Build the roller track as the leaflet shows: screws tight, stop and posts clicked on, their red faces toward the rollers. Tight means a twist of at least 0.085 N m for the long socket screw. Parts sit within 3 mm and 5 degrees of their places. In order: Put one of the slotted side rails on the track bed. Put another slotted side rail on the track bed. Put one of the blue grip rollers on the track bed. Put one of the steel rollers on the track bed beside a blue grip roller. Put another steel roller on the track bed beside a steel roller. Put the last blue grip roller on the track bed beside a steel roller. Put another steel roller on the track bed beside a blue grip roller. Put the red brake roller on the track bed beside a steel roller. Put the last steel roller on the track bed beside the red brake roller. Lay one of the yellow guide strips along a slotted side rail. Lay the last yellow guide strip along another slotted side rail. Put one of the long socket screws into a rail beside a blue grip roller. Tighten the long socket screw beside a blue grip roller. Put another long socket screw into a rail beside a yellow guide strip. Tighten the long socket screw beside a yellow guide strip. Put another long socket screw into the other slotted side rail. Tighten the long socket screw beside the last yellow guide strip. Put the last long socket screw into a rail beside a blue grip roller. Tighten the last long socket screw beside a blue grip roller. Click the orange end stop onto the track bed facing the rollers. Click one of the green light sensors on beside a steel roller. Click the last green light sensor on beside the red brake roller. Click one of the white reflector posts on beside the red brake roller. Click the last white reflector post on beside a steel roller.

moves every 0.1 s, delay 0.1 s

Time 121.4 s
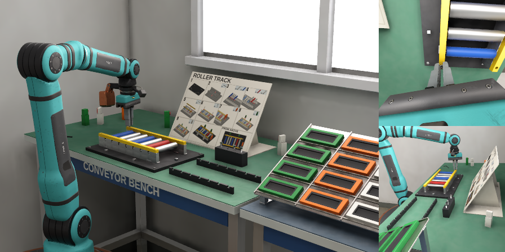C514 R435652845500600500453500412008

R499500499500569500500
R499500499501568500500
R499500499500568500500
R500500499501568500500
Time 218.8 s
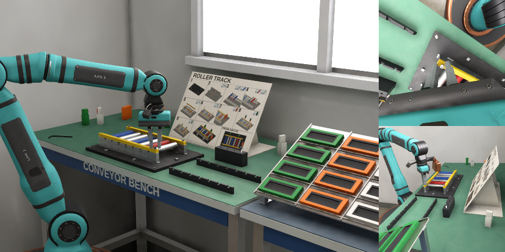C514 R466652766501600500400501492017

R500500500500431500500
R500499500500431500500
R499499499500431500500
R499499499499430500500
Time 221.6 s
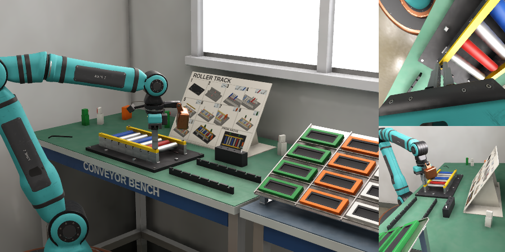C514 R466652766500600501502499600008

R500499499500569500500
R500499499500570500500
R500499499500570500500
R500499499499569500500
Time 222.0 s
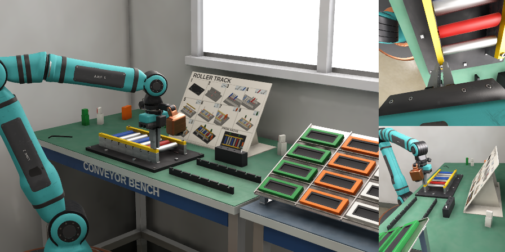C514 R466652766500600501575499566008

R500499499499569500500
R500499499499569500500
R500499499500569500500
R500499499500569500500
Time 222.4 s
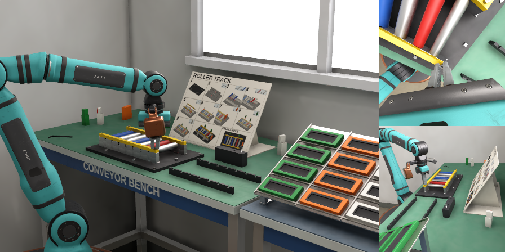C514 R466652766500600500599500489008

R500499499500569500500
R500499499500566500510
R500499499500547500500
hold
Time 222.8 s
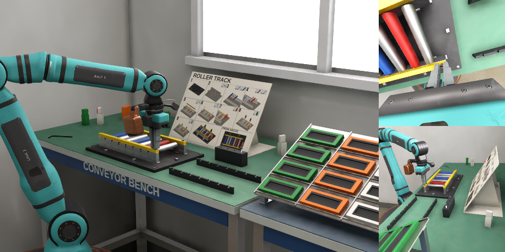C514 R466652766501600500561499421018

hold
R499500500501497500500
R499499500500477500500
R499499500500455500500
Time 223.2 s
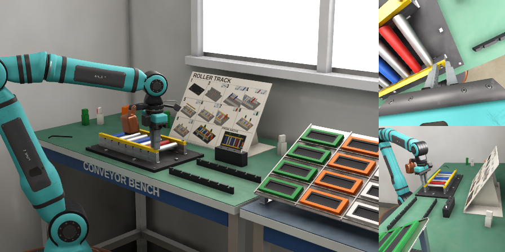C514 R466652766500600500552500415018

R499499500500437500500
R499500500500431500500
R499500500500430500500
R499499499500431500500
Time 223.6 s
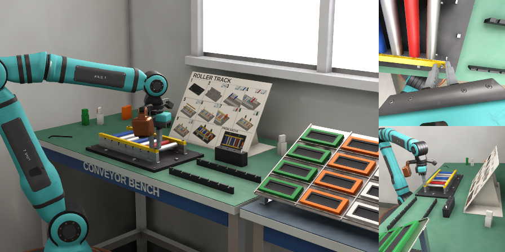C514 R466653766500600500595500470018

R499499499500431500500
R499499499500431499500
R500499500500431499500
R500499500500431499500
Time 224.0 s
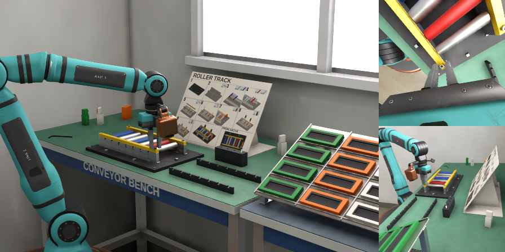C514 R466653766500600500587500550018

R500499500500430500500
R499499499500430500500
R499499499500430500500
R499499499500431499500
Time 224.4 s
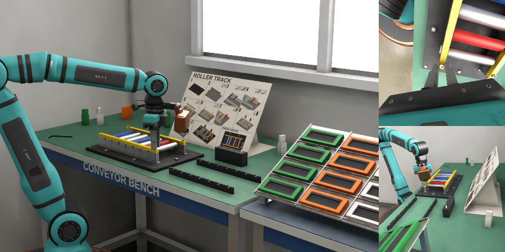C514 R466652766500600500521500598018

R499499500500431499500
R499499500501431500500
R499499500500431500500
R500499499500431500500
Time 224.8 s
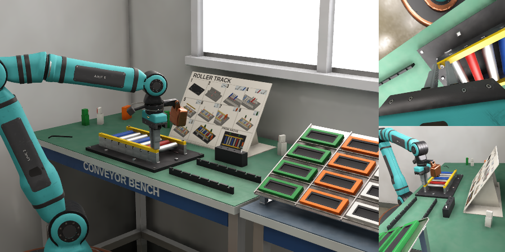C514 R466652766500600500443500582018

R500499499500431500500
R499499499500431500500
R499500500500431501500
R499500500500430500500
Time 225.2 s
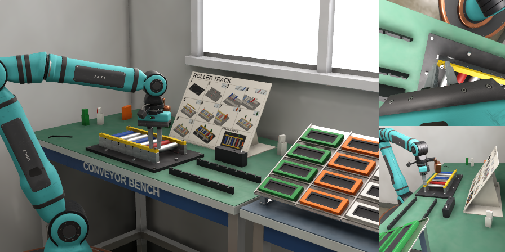C514 R466652766501600500401501513018

R500500500500430500500
R500499500500430500500
R499499500500431500500
R499499500499431500500
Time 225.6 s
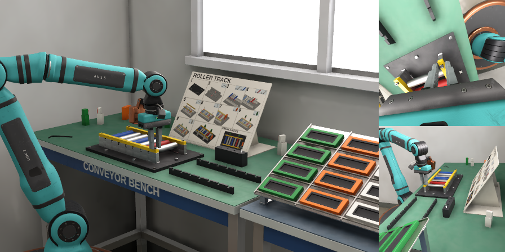C514 R466653766501600500424501435018

R499499499499431500500
R500499499499435500482
R500499499500454501500
R500499500500476501500
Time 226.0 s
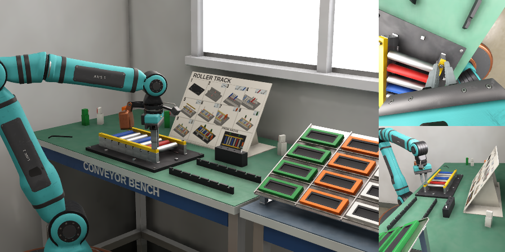C514 R466652766501600500494500400009

hold
hold
hold
R499499499500524499500
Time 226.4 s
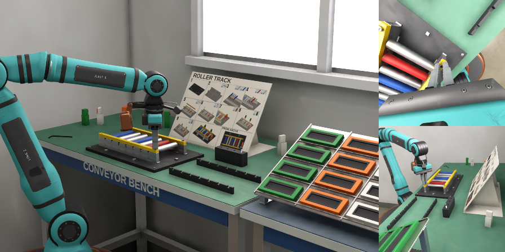C514 R466652766500600500506500400008

R499499499500547499500
R499499499500565500500
R499499499500569500500
R499499500500570500500
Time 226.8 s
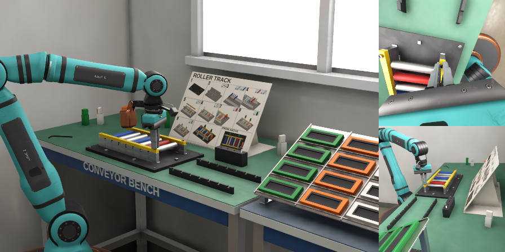C514 R466652766500600500455500411008

R499499500500570500500
R500499500501570500500
R500499500501570500500
R500499500501570499500
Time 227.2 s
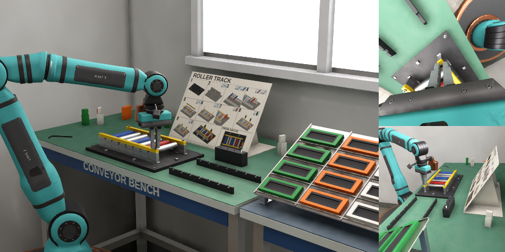C514 R466652766500600500403500474008

R500499500500570499500
R500499500500570499500
R500499500500570500500
R500499500500570500500
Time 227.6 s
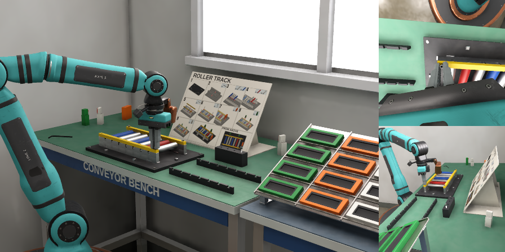C514 R466653766500600500416500554008

R500499500500570500500
R500499499500570499500
R500499499500570499500
R500499499499570499500
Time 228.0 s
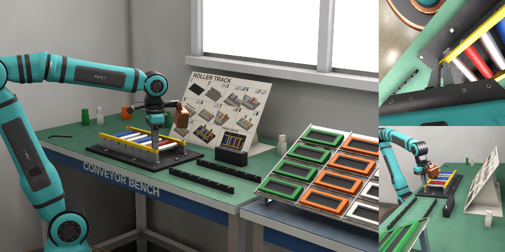C514 R466653766500600501484499599008

R500499499499570500500
R500499499499570500500
R500499499500571500500
R500499499500571500500
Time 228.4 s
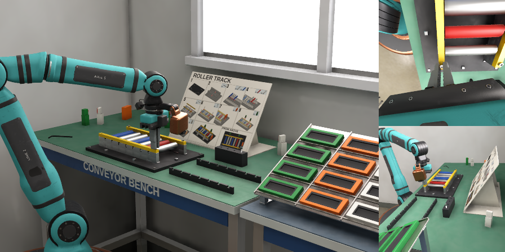C514 R466653766500600500563500578008

R500499499500567500500
R499499500500488500500
R499499500
hold
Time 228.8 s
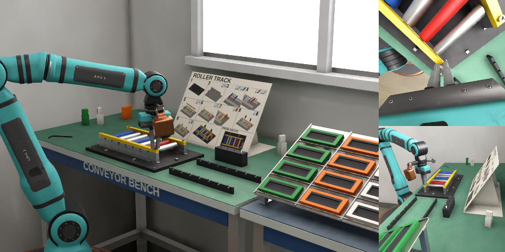C514 R466653766500600500593500536008

hold
hold
R499499500500522500500
R499499500500543500500
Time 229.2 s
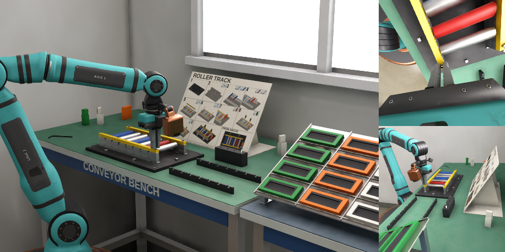C514 R466653766500600501578500562008

R499499500500544500500
R500499499500526500500
hold
hold
